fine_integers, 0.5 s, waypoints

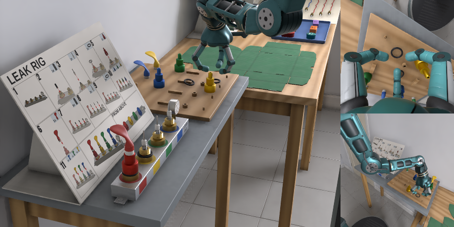R 301 -336 35, 0 0 -100, 27 96 0, 41, tips 0 -29 136, 25 14 137, -25 14 136. Base. Camera 262 1167 605, 11 -90 -43, -99 -12 0
30073,-33594,3506,4360,31095,7,4133,0,-2941,13590,2492,1439,13655,-2486,1436,13610,0,0,0

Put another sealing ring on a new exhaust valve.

29842,-33834,-85,4362,31097,11,4118,0,-2935,13590,2502,1402,13663,-2532,1531,13609,-8,1,0
